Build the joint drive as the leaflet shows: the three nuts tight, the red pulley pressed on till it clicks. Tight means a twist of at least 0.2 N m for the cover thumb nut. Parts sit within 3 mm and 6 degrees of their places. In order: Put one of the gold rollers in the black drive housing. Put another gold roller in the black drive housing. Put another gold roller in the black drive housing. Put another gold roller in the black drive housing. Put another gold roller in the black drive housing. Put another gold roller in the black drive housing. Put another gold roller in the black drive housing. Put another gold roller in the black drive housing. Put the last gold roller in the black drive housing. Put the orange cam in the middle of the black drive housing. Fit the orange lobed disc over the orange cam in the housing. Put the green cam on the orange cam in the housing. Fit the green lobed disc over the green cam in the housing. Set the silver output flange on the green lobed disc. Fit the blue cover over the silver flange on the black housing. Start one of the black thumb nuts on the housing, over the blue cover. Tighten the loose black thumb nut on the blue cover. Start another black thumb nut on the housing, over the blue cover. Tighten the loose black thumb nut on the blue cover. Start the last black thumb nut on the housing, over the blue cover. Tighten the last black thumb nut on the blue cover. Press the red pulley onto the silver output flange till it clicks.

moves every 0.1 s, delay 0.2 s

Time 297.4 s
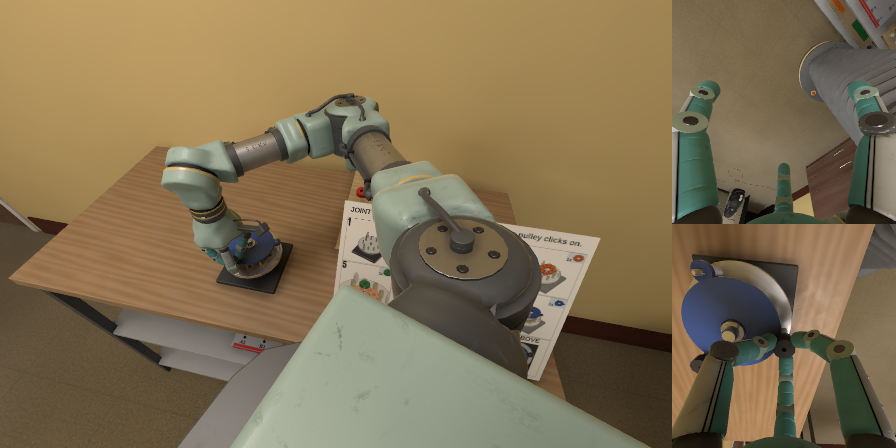C549 R446632338500600500433500426019t500482646i517507646m487511646e511568365 L397561208500600500552500585142t500582647i571459647m429459647e393532144 E442548

R502498499500521500500i480495490m511483491
R502498499500510500500
Ri478497490m510482491
hold
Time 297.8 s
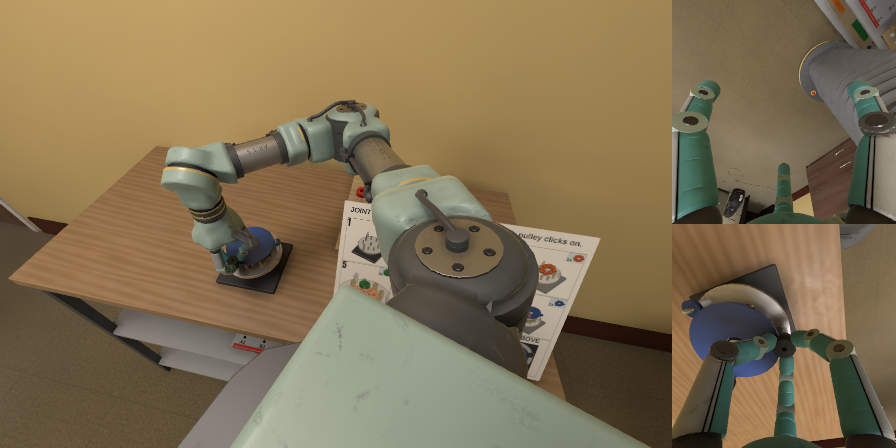C549 R446632338500600500412500452019t500483646i518506647m487511646e511570365 L397561208500600500552500585142t500582647i571459647m429459647e393532144 E442548

hold
Rt500507497i489498496m506492496
R502498498t500499500i500499500m501502500
Rt500498500i501500500m500504500
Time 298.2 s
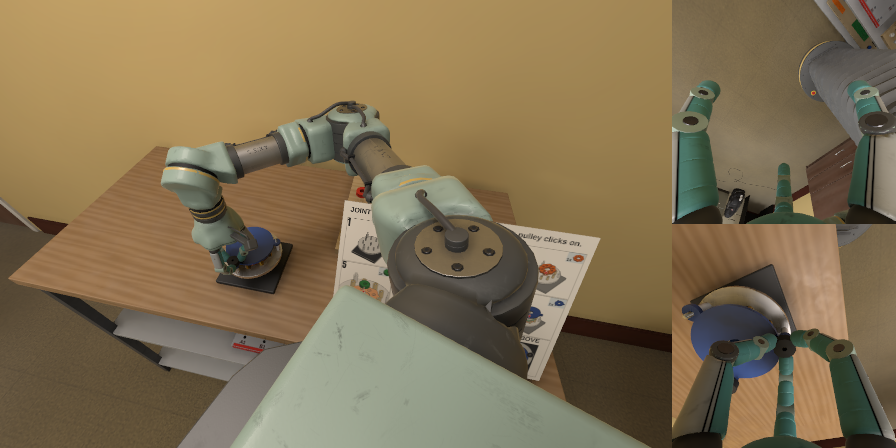C549 R446632339500600500412500453019t500483646i518507647m485507646e511570365 L397561208500600500552500585142t500582647i571459647m429459647e393532144 E442548

Rt500497500i502501500m499504500
Rt500496500i503502500m499504500
Rt500495500i504504499m496504499
Ri502504499m495502499
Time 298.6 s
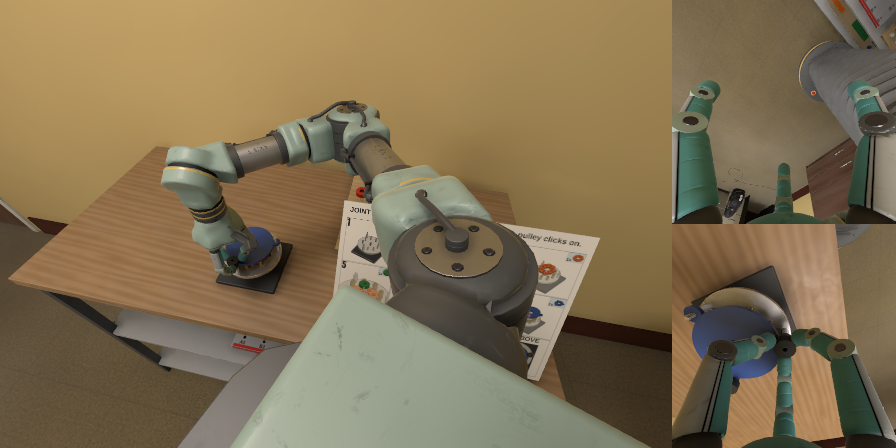C549 R446632338500600500412500453025t500480646i520507647m483511647e511570365 L397561208500600500552500586142t500582647i571459647m429459647e393532144 E442548

Rm496500500
Ri500502500
Rt500499500
R501499500500499500500i499501500
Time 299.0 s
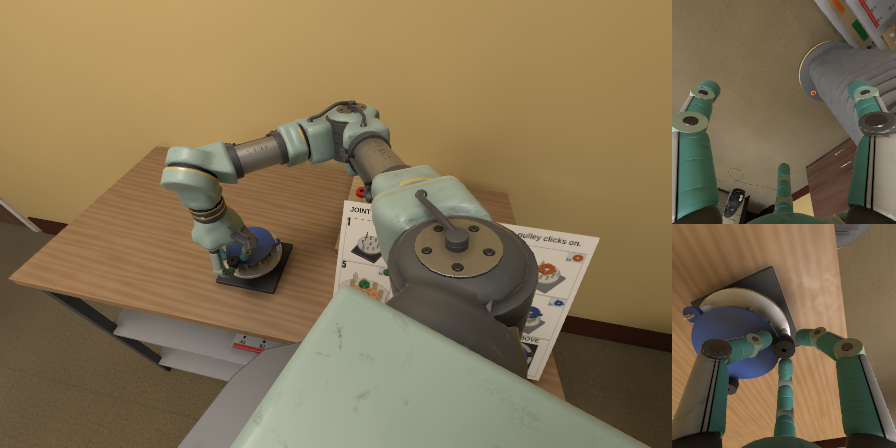C549 R446632338500600500412500453034t500476646i522511646m479513646e511570365 L397561208500600500552500585142t500582647i571459647m429459647e393532144 E442548

R501498500500496500500m500499500
R501498500500488500500
R501499499500476500500e497491501
R501499499500465500500
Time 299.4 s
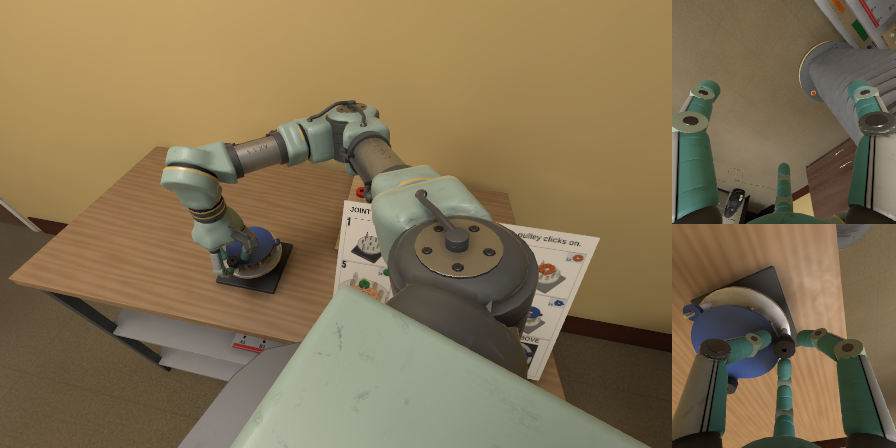C549 R446632338500600500415500448034t500475646i522512646m479513646e511570365 L397561208500600500552500585142t500582647i571459647m429459647e393532144 E442548

R501499500500458500500
R501499500500455500500
R501499500500454500500
R501498499501454500500
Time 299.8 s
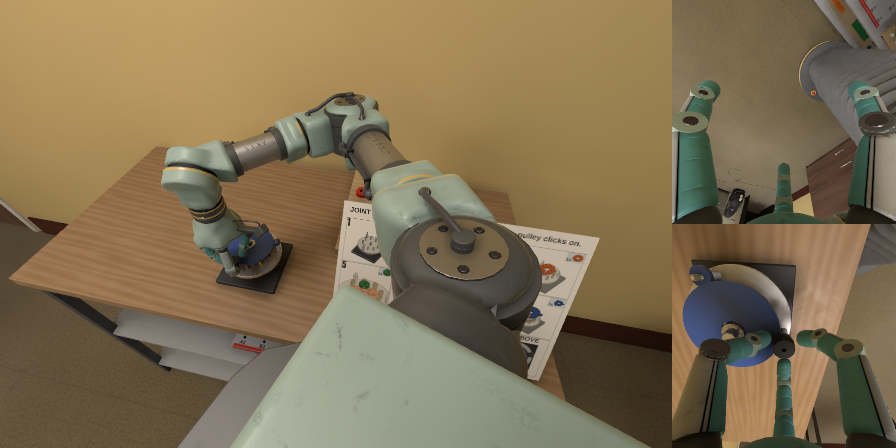C549 R446632338500600500450500414034t500475646i522512646m479513646e510566366 L397561208500600500552500585142t500582647i571459647m429459647e393532144 E442548

R501498499500454500500
R501499499500463500500
R501499500500479500500
hold
